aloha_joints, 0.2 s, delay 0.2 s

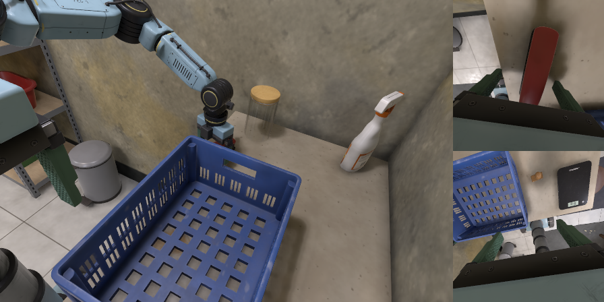R joints 96 6 -71 84 -86 110 -101, 421 24 370, 0 0 -100, 0 -100 0, 110. L joints 42 81 -69 85 85 -62 -103, 345 560 28, 1 0 -100, 95 -30 1, 105. Torso joints 430. Camera 610 4 573, -28 70 -66, 90 44 9
[0.725, 1.408, -1.208, 1.491, 1.476, -1.084, -1.798, 0.95, 1.682, 0.104, -1.240, 1.457, -1.494, 1.922, -1.756, 1.00, 0.430]

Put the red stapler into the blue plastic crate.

[0.725, 1.408, -1.208, 1.491, 1.476, -1.084, -1.799, 0.54, 1.682, 0.104, -1.240, 1.457, -1.494, 1.922, -1.756, 1.00, 0.430]
